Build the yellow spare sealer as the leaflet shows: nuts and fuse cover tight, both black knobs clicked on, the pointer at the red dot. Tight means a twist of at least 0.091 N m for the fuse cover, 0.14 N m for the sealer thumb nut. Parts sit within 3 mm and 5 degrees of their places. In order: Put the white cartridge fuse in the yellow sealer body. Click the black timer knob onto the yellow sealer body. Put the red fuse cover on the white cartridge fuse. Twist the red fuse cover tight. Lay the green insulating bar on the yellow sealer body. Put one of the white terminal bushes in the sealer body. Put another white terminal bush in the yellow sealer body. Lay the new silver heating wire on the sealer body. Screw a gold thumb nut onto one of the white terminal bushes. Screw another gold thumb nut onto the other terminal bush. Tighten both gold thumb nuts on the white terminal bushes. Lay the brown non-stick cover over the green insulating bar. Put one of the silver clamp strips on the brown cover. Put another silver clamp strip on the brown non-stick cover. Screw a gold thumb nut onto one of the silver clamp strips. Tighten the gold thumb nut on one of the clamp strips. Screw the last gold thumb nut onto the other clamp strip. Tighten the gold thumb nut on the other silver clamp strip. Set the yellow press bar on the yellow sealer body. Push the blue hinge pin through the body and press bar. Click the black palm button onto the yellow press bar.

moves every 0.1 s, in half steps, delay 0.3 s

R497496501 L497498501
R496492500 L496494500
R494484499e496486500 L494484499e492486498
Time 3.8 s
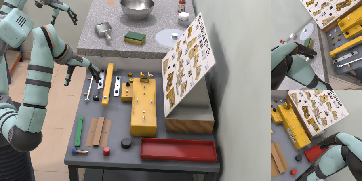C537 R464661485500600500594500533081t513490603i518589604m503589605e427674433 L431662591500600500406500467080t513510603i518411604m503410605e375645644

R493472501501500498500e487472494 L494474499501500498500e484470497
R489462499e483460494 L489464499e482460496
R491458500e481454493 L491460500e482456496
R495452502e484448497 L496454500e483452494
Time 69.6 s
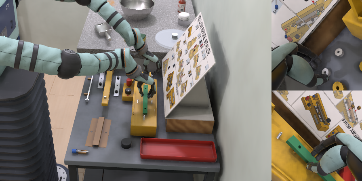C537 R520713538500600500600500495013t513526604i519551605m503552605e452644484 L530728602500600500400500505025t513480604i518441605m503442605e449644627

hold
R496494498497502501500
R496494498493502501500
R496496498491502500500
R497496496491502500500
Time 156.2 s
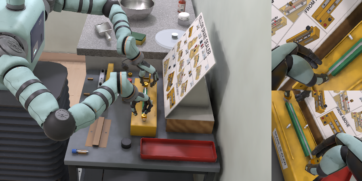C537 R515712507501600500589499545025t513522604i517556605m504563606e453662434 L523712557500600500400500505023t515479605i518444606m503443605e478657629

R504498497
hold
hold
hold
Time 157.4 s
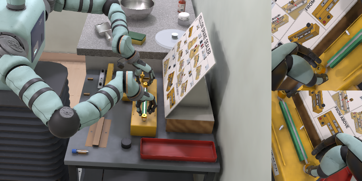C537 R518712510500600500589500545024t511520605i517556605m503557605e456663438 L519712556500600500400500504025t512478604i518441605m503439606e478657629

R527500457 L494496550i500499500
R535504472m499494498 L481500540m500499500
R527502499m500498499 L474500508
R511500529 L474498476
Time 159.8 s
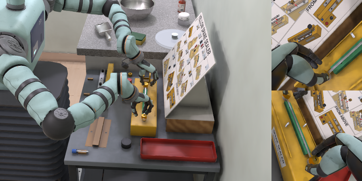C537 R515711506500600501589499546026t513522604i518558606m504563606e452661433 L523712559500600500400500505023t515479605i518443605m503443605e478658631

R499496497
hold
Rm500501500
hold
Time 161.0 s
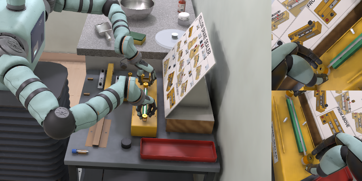C537 R519712505500600499581500558022t513522604i517557606m503557605e454660434 L521714558500600499400500501022t512478604i518443605m503443605e478658631

hold
hold
hold
Rt500505500i500494500m500495500
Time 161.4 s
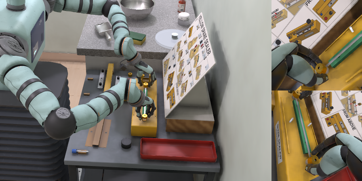C537 R518715506500600499579500562022t513522604i517557606m503557605e454662435 L521715558500600499400500502022t512478604i518443605m503443605e478659631

R497496501
Ri500494500m500495500
Rt500501500i500497500m500499500
Rt501509497i500493497m500497498
Rt502517494i500487495m500494497
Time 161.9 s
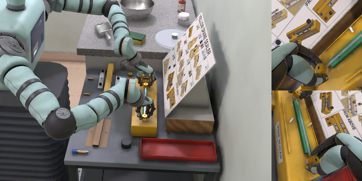C537 R518715506500600499579500562017t513525605i517554606m503554606e454662435 L521715558500600499400500502022t512478604i518443605m503443605e478659631

Rt502523491i499483493m501491496
Rt501518493i499487495m501492497
Rt500515495i499490497
Rt500517494i499488496
R498496499500508500500t500520492i499487495m501491497
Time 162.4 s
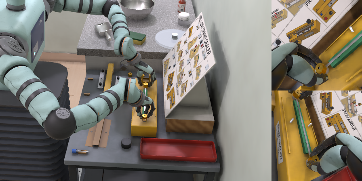C537 R518715506500600499579500562009t514529603i518549605m503553605e454662435 L521715558500600499400500501022t512478604i518443605m503443605e477659631

R498498499500524500500
R498498499500534500500
R498498499500538500500m500490496
R499498497500540500500i499487494m500488495 Li500500499
R499498497498540499500
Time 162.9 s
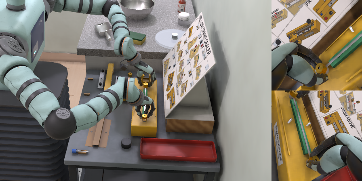C537 R518715507500600500584500555010t514529604i518549605m504554605e454662435 L521715559500600499400500501022t512478604i518443606m503443605e477659631

R500498496498538499500
R500496496500538500500t504520492i498490496
R500496496500540500500 Li500500501
R498498495498540499500
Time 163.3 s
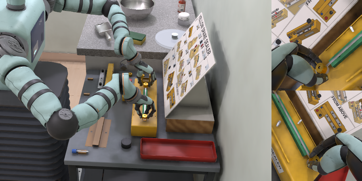C537 R518715507500600499596500529008t512529604i519546604m503554606e455665437 L521715559500600499400500501022t512478604i518443605m503443605e477659631

R499498493498532499500t507520492i498493497m501485494
hold
R497496492500506500500
R497498496500500500500t509521491
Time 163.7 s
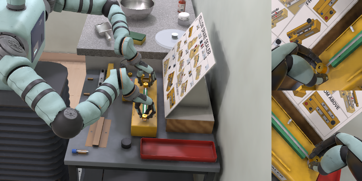C537 R518715507500600499600500501008t509529604i519544604m503556606e458667441 L521715559500600499400500501023t512478604i518443605m503443605e477659631

hold
Rt504517493m499483493
Rt500514494i499493497
hold
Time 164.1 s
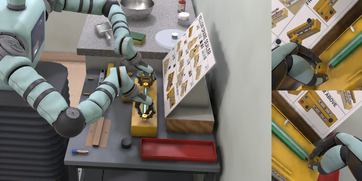C537 R518715508500600500600500495005t513532603i518543604m505555606e458668443 L521715559500600499400500501022t512478604i518443606m503443605e478659631

Rt499513495i499490496m501484493
Rt500510496i500492497m501487495
R493498486500502500500t500504499i500497499m501495499
R493498481500500500500t501500500i500501500m500501500
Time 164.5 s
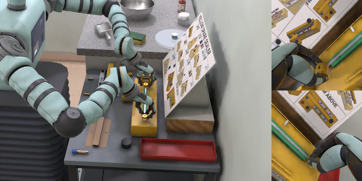C537 R518715508500600500600500495002t516534602i517543604m502554606e458668443 L521715559500600499400500501022t512478604i518443606m503443605e478659631

R493498481500488500500t500499500i500502500m500501500
R496500485500472500500t499499499i500502499m499501499
R498500486500464500500t499498499i500502499m500501499
R500500487500464500500t499494500i499506500m500504499
R501498489500464500500t497489501i499510501
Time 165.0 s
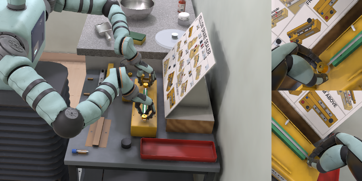C537 R518714507500600500600500499006t517533603i518545604m503557607e457667441 L521715559500600499400500501022t512478604i518443606m503443605e477659631

R501498489498464499500t496488502i498511501m501502499
R502498492498464499500t497493501i499511501m501498499
R499498497500462500500t498497501i498507501
R497496501502462501500i500501500m500497500
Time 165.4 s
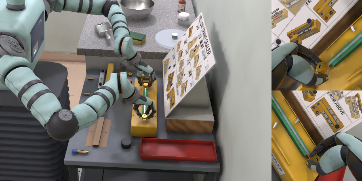C537 R517715506500600500596500527016t516528603i519551604m503560606e454665437 L521715559500600499400500501023t512478604i518443606m503443605e477659631

R497496501502464501500i500497500
R499496502500478500500i501496500
hold
hold
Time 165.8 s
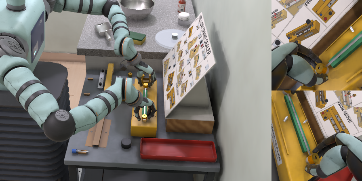C537 R518715505500600500585500553027t513520604i517562605m504559605e453662434 L521715558500600499400500502023t512478604i518443606m503443605e478659631

R497496501
hold
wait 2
R496498500
hold
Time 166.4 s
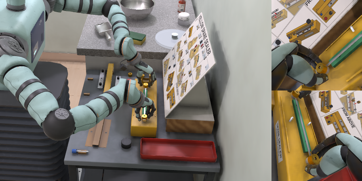C537 R518715505500600500580500561025t513520604i518558605m503558605e453662434 L521715558500600499400500501023t512478604i518443606m503443605e478659631

hold
Rt500502500m500498500
R501496503t500504500m500495500
R503494504t500504500
Rt500504500m500495500
Rt500504500m500495500
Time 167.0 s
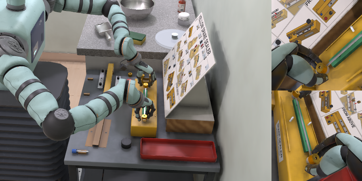C537 R518715505500600500580500560024t513521604i518558605m503557605e453662434 L521715558500600499400500501023t512478604i518443606m503443605e478659631

R497496501500514500500t500504500m500499500
R497496501500530500500t500502499i500498499m500499499
R497498501500536500500t501508497i500494498m500497498
R498496504500538500500t501513495i500490497m500494497
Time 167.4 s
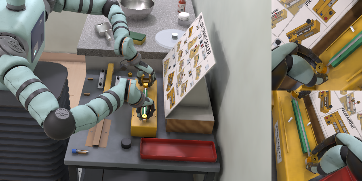C537 R518715505500600500581500559017t513525605i518558605m503552606e453661434 L521715558500600499400500501023t512478604i518443606m503443605e478659631

R498496504498540499500t502517494i499489497m501492497
R498496504498538499500t503519493i499489497m501491497
R499496502500538500500t505520493
R499496502500538500500t506518494i499492498m500492497
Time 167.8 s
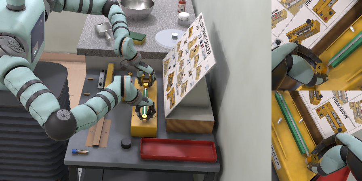C537 R518715505499600500594501535014t511527604i518554604m503553605e454663436 L521715558500600499400500501023t512478604i518443606m503443605e478659631

R497496501498538499500t506520492i499491497m500491496
R497496501498536499500t506518493i499493497
R498496499500524500500t506519493i499491497m500490496
R498496499500510500500
